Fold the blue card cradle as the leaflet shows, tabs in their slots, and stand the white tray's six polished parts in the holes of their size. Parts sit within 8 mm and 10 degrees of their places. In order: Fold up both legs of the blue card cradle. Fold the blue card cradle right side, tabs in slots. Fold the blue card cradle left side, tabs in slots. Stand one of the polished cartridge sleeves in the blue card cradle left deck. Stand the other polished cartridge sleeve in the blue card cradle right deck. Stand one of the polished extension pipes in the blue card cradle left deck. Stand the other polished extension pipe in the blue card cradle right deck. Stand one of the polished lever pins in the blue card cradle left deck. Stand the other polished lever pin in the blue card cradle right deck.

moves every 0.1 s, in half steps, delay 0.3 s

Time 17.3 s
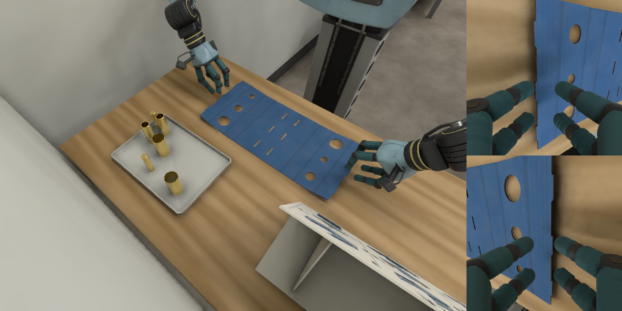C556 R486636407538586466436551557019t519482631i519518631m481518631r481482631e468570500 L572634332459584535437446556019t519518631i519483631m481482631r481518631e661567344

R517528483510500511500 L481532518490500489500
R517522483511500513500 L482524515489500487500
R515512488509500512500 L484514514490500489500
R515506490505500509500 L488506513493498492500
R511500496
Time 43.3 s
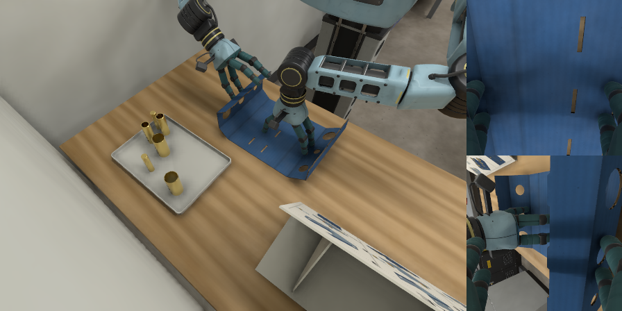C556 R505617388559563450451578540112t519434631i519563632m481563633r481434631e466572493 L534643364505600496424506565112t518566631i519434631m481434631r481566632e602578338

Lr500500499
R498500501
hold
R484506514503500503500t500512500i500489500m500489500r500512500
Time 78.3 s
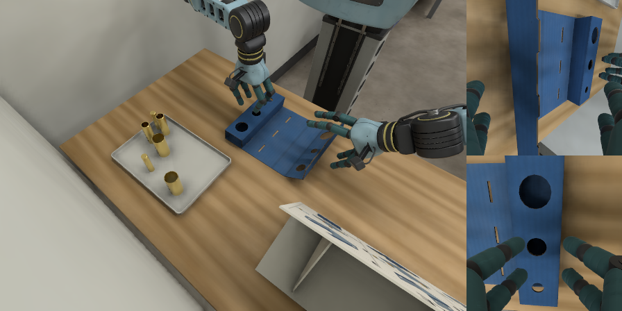C556 R511628382504600496423506563036t518474631i519526631m481526631r481474631e469577450 L555626345443567547449426543112t518566631i519434631m481434631r481566631e657571343

R509520495509500512500t500494500i500506500m500506500r500493500
R517542489516500520500t500482500i500518500m500518500r500481500 L499502503
R517564489518500521500t500471500i500529500m500529500r500471500 L491514510504500505500
R512574493513500517500t500468500i500534500m500534500r500467500 L480524516508500510500
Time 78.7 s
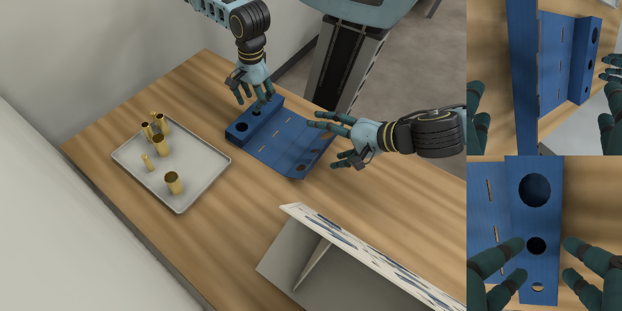C556 R511628382504600496423505564036t518474631i519526631m481527631r481474631e469577451 L555626345443567547449426543112t518566631i519434631m481434631r481566631e657571343

R506564498506500511500r500475500 L468526529509500512500
R501548502502500506500t500489499r500486499 L460522536
R499534503501500504500 L458512541
R497530503 L458506541
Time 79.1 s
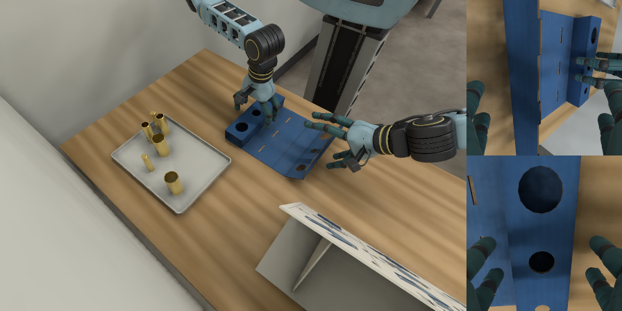C556 R513639380493600506423491563100t518440632i519557632m481558632r481443632e474580442 L553628347441564549451423541112t518566631i519434631m481434631r481566631e656573342

R499520503501500502500 L463502537
L467500531
L473500520
L483498511
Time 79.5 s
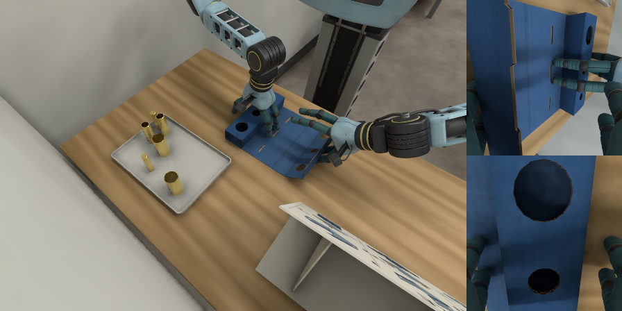C556 R513644380491599506423489563112t518434631i519566631m481566631r481434631e475582441 L545630353439562550453421540112t518566631i519434631m481434631r481566631e651577342

L489492506
L493484505e496490495
Rr500501500 L492474507i500503501m500503501
L488466509i500504502m500505502
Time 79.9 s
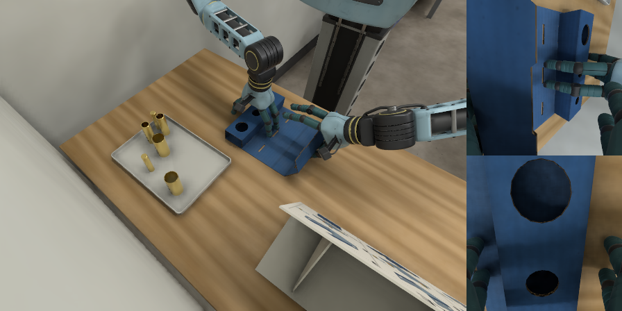C556 R513645380493600505423491563112t518434631i519566631m481566631r481433631e475582442 L542630356439562550453421540112t518566631i519432630m481432630r481566631e648579341

L483462513i500505502
Rt501500501 L477462519i500506503m500507503
Rr500501501 L474466522i500507503
L473472525i500508503m500509503
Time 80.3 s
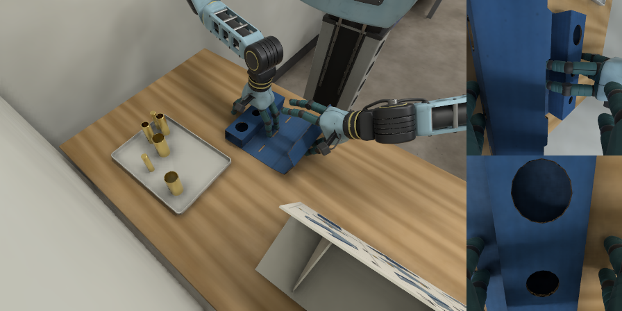C556 R513645380493600504423492563112t518434631i519566631m481566631r481434631e475582442 L540626358439562550453421540112t518566631i519430629m481430629r481566631e647577340

L478478521
L483482517i500509504m500510504
L494486507i500509503m500509503
L503486497i500508503
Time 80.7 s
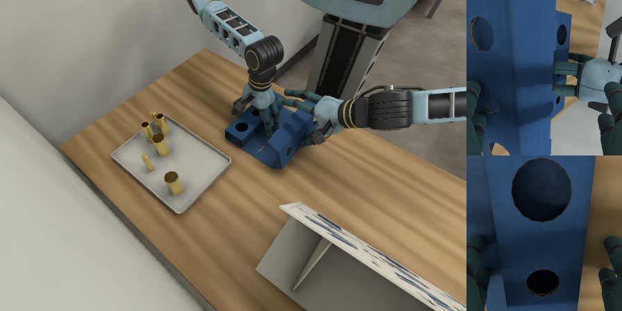C556 R513645380493600504423492563112t518434632i519566631m481566631r481434631e475582443 L536621361439562550453422540112t518566631i519431630m481431630r481566631e645577339

L523484481
L543478465
L560474450i500502501m500502501
Rt501501500r500502501 L566474443i500496499m500496499
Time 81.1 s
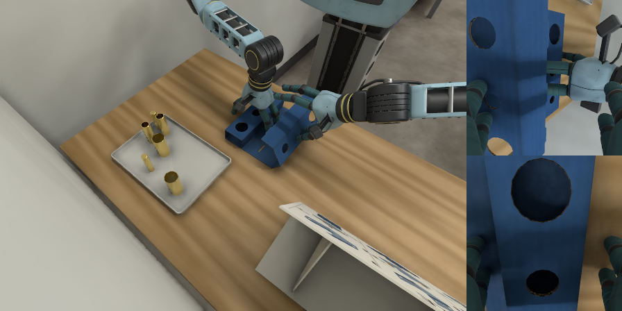C556 R513645380493600504423492563112t518433631i519566631m481566631r481433631e475582443 L536619361439562550453422540112t518566631i519438632m481438632r481566631e645576338

L551482458i500495498m500494499
Rt501502499 Li500495498m500495498
Rr500502501
hold
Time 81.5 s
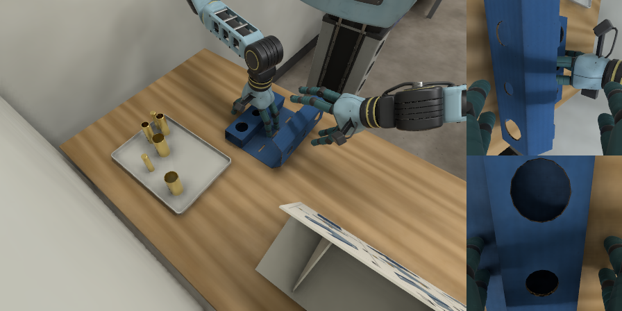C556 R513645380493600504423492563112t519433631i519566631m481566631r481433631e475582443 L545615353439562550453421540112t518566631i519438633m481438633r481566631e652572340

hold
Rt500501501r500503501
hold
hold
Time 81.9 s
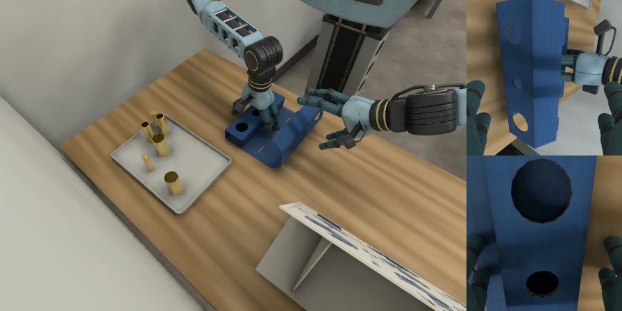C556 R513645380493600505423492563112t519434630i519566631m481566631r481433631e475582442 L547614352439562550453421540112t518566631i519434631m481434631r481566631e654571341

Rt500501501 L499500498
hold
Rt500501501
Rt500501501
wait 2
L491508505501500504500t500488500i500512500m500512500r500488500
